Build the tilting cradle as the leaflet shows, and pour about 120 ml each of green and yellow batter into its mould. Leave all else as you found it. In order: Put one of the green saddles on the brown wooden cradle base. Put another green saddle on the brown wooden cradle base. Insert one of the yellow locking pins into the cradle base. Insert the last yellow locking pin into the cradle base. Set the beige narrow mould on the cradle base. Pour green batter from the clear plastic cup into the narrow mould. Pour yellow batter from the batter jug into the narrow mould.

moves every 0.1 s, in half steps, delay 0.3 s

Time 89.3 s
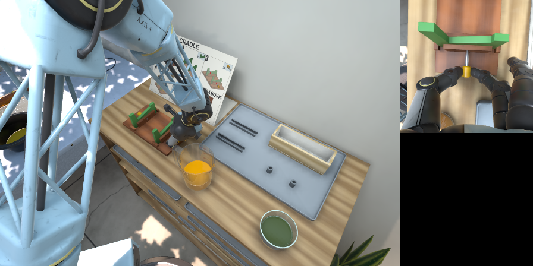C551 R472677388468591526564500577012t500481675i530595676m500517678r470595676e464514320

R492500506
R492500506
R490500507
R489500509
R489500509
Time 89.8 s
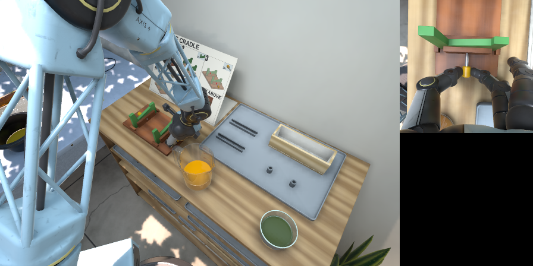C551 R470677390468591526564500577012t500481675i530595676m500517678r470595676e463514320

R489500509
R489500509
R489500509
R490500507
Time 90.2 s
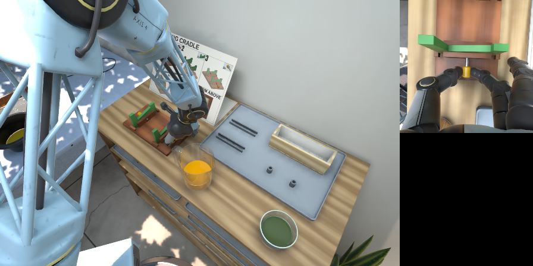C551 R468677391468591526564500577012t500481675i530595676m500517678r470595676e462515321

R492500506
R492500506
R493500504
R495500503
